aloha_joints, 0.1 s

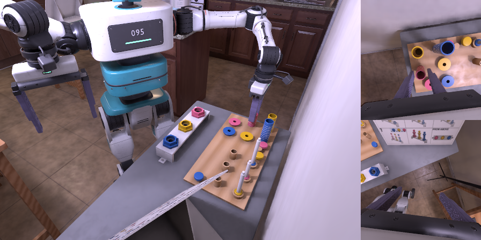R joints -27 127 40 111 -57 85 -139, 393 -299 247, 0 0 -100, 0 -100 0, 128. L joints 97 67 -105 102 91 -81 66, 444 365 63, 0 0 -100, 51 -86 0, 45. Torso joints 380. Base. Camera 960 -245 626, -69 36 -62, 46 89 0
[1.690, 1.165, -1.824, 1.785, 1.583, -1.421, 1.145, 0.35, -0.474, 2.219, 0.698, 1.934, -0.999, 1.478, -2.434, 1.00, 0.380, 0.000, 0.000, 0.000]

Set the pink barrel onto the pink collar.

[1.684, 1.165, -1.826, 1.785, 1.578, -1.413, 1.146, 0.35, -0.474, 2.219, 0.698, 1.934, -0.999, 1.478, -2.434, 1.00, 0.380, 0.000, 0.000, 0.000]
